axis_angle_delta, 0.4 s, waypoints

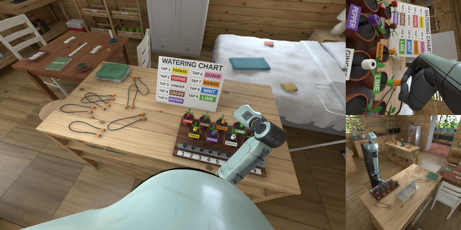R 593 -240 971, 50 -45 -74, 70 71 5, 0, tips 19 44 127, 25 64 131, 8 54 76, -13 52 67. Base. Camera 101 19 1548, 59 15 -79, 25 -97 0

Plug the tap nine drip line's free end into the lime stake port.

position: 0.1 -0.1 -0.8; rotation: 0.16 0.99 0.06 0.5; gripper: 0.0; thumb: 0.3 0.0 0.1; index: 0.0 -0.1 -0.2; middle: 0.0 0.0 0.3; ring: 0.0 -0.1 0.3
